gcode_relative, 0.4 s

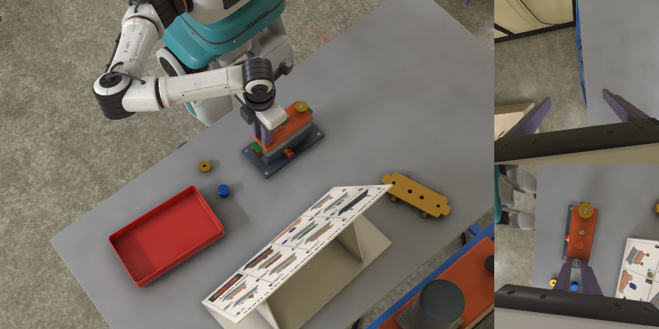R 433 -234 1034, 0 0 -100, 100 -4 0, 21. L 493 453 1059, 0 0 -100, 0 -100 0, 128. Base. Camera 1082 -727 2562, -36 24 -90, 65 76 -6

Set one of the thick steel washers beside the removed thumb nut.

T1 G91 G1 X0.7 Y-0.1 Z7.0 A0.0 B0.0 C0.0 S0.0
